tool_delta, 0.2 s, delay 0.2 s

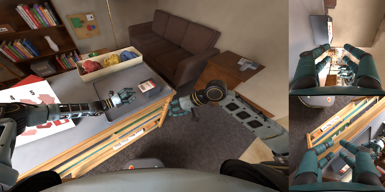R 152 461 249, -50 86 7, -87 -50 -5, 12, tips 18 -14 131, 19 14 131, -19 14 131, -19 -14 131. L -78 487 388, 86 3 51, 2 -100 2, 32, tips 19 24 131, 19 -24 131, -19 -24 131, -19 24 131. Base. Head -3 53. Camera 1418, 0 80 61, 100 0 0

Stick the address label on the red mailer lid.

R500500500500500500499t500500500i500500500m500500500r500500500 L533476538501501500499t500500500i500500501m500500500r500500499 B500500500
